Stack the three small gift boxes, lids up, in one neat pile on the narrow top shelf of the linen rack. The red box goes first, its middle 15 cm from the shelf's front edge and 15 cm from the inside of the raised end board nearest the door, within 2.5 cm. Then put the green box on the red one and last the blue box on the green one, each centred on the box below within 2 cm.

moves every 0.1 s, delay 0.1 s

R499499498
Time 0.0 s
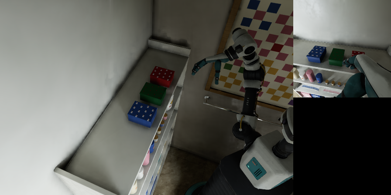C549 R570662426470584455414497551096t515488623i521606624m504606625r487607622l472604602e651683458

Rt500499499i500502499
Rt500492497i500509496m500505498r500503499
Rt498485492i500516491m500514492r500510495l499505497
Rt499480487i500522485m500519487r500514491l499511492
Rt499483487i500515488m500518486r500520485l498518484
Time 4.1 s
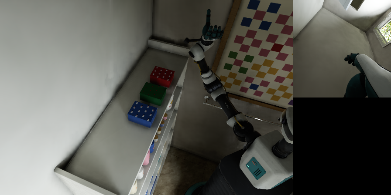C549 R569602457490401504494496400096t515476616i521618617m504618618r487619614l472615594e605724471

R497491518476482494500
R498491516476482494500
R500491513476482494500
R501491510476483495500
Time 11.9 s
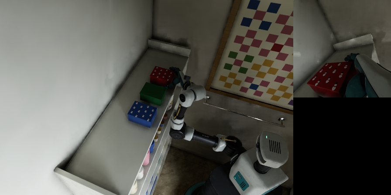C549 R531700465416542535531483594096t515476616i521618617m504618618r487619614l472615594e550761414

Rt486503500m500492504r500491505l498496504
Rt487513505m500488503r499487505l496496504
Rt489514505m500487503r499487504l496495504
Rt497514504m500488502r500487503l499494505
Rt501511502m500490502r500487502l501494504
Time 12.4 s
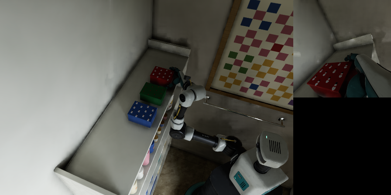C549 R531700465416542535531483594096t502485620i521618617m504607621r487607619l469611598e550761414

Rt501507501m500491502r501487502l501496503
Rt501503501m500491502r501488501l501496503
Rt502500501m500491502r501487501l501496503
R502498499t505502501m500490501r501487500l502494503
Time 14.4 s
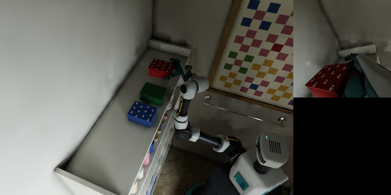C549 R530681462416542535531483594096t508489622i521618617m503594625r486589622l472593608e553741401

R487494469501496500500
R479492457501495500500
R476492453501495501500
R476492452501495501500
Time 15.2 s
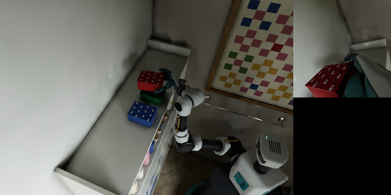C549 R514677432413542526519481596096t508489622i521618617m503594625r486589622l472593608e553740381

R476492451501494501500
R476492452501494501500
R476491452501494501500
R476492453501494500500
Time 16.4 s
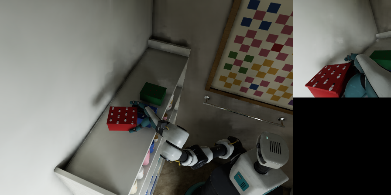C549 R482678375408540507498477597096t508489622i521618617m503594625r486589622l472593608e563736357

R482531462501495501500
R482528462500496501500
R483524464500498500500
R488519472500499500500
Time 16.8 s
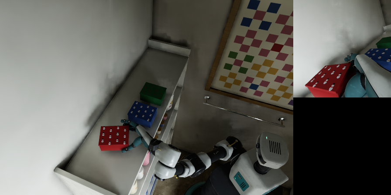C549 R473692359408539502492476597096t508489622i521618617m503594625r486589622l472593608e562745351

R493516482
R498513492
R501511498
hold
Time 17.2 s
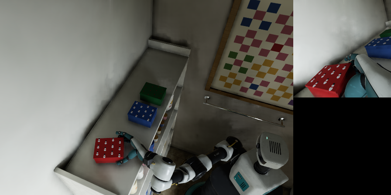C549 R469699351408539501491476597096t508489622i521618617m503594625r486589622l472593608e563748348

hold
R502501499
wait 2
Rt498503501m500497500r500499500
Rt499500500m499500500r499500500
Rt500498500i500502498m500502500r500502500l500502499
Rt500497499i500505496m500504500r500503500l500504498
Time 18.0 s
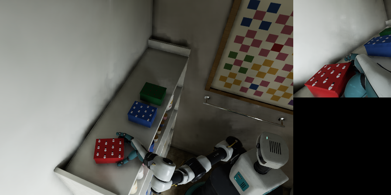C549 R470701351408539501491476597096t510487622i521618617m503595625r487590622l472593608e562750348

R501500500t500493497i500511491m500516497r500516500l500511494
R502499500t502486492i500510492m501522493r501529492l500522486
R511496501t503489493i500506495r501523492
R523492501t506495497i500499501r501513493l500511492
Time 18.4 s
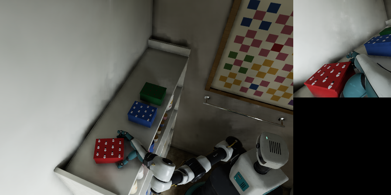C549 R470701351408539501491476597096t511476617i521628608m504613621r487612618l472609599e562750348

R534485505500501500500t503502500i500494505r500503498
R541477510500503500500t502501501i500492507
R544471515500504500500t505501500i500491507
R544468517499504500500t500501499
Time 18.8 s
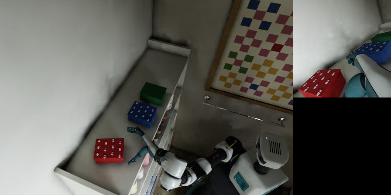C549 R483695354408539503493476597096t515474616i521622613m504619618r487619614l472615594e563753345

R544466518499505500500
R544468520499505500500
R542476526499506499500
R538486534499506499500
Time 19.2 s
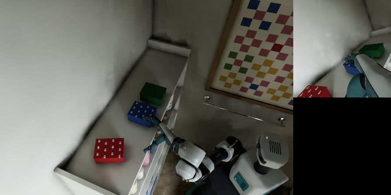C549 R500683363408539508499478598096t515476616i521617617m504619618r487619614l472615594e565746345

R531498542499507500500
R526507546499508500500
R524512548499508499500
R524513548499508499500
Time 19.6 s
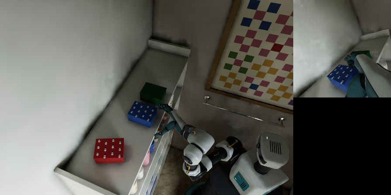C549 R512683380410540516508480598096t515476616i521617617m504619618r487619614l472615594e563747348

R525512547499508500500
R525512547499508500500
R525512548498508500500
R524512547498508499500
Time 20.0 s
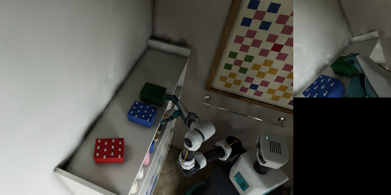C549 R522689401412541525519481596096t515476616i521617617m504619618r487619614l472615594e557752356

R523512547499507499500
R521511545499507499500
R512511537499506500500
R502510527499504500500
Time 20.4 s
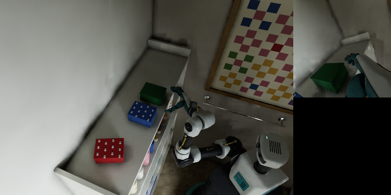C549 R530695420415542532528483595096t515476616i521617617m504619618r487619614l472615594e551755368

R498506514500502500500
hold
hold
hold
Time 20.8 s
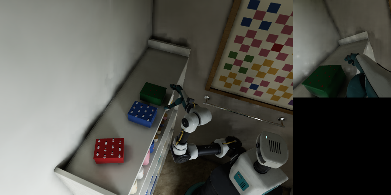C549 R529698426416542534530483594096t515476616i521617617m504619618r487619614l472615594e549758375

hold
R492501504
R483504507
R478504509
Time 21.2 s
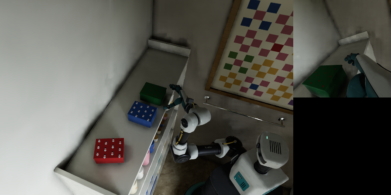C549 R527698427416542534530483594096t515476616i521617617m504619618r487619614l472615594e549759376

R480502508500501500500
R484501506
R489500504
R495499502
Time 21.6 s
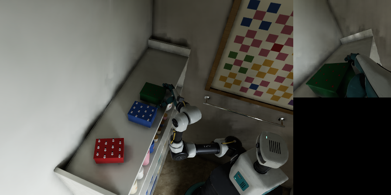C549 R519700430417543535531483594096t515476616i521617617m504619618r487619614l472615594e548762380

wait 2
R502498499
hold
Rt492501501m500491504r500491505l498495504
Rt493511506m499487503r499487505l496496504
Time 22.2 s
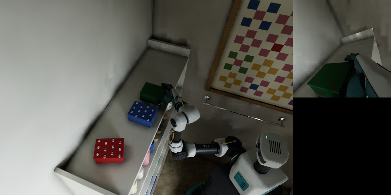C549 R517700431416542535531483594096t515476616i521617617m504618619r487619614l472615594e548762381

Rt493513506m499487503r499487504l496496504
Rt493514504m500488502r500487503l498496503
Rt495511502m500490502r500487502l500494504
Rt496508501m500490502r501487502l501495504
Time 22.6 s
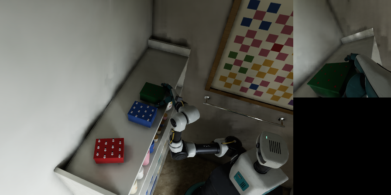C549 R517700431416542535531483594096t505489622i521617617m504602623r487602620l468609599e548762381

Rt499504501m500490502r501488501l501496503
Rt501501500m500490501r501487500l501496503
Rt505503501m500489501r501487500l502493504
Rt505507502m500488500r500487500l502493503
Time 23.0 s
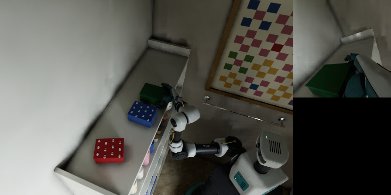C549 R517700431416542535531483594096t504489621i521617617m504595625r488591621l470603603e548762381

Rm500488500r500487500l502494503
Rt500506501m500488499l502495502
Rt498506501r500487499l501496502
R501498499
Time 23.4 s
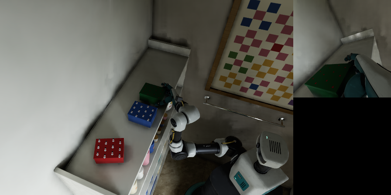C549 R518700431417542535531483594096t510491622i521617617m504593625r487589622l472595607e548762381

R502494499e501496502
R503486500e502488503
R505476500e504479503
R505470500e505474503
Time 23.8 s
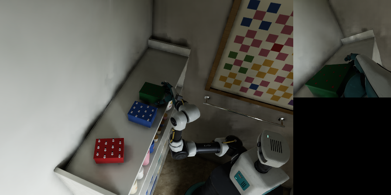C549 R517696431417543535531483594096t510491623i521617617m503593625r486589622l472593608e548760381

R503467499500500501500e505471502
R501472499e504476503
R500475498e504478503
R500477498e503479503
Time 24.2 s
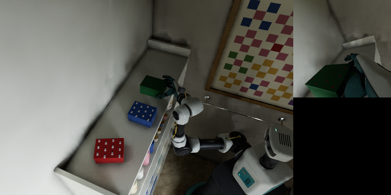C549 R518684431416542535531484594096t510491623i521617617m503593625r486589622l472593608e550748381

R500476499e503478503
R501477499e502480503
R501483498e501485504
R501491498
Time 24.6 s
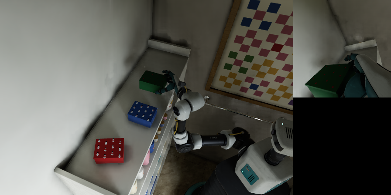C549 R518676431416542535531484594096t510491623i521617617m503593625r486589622l472593608e551739382

hold
R501500499500500499500
hold
hold
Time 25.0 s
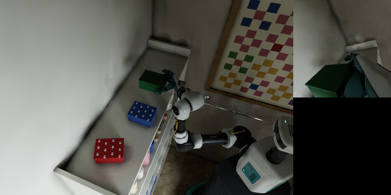C549 R517675431417543535531483594096t510491623i521617617m503593625r486589622l472593608e552738382

R503497499
R500498494500499501500
R491498480501497501500
R482499466501494500500
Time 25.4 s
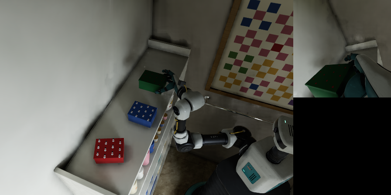C549 R517675429416542534530484594096t510491623i521617617m503593625r486589622l472593608e552737381

R476500455502493500500
R474500452502492500500
R473500451502492500500
R473500451501492500500
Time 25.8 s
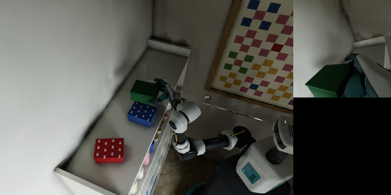C549 R506676411413542527520481596096t510491623i521617617m503593625r486589622l472593608e554739371

R473500452501492501500
R473500451501491501500
R473500451501491500500
R473500450502491500500
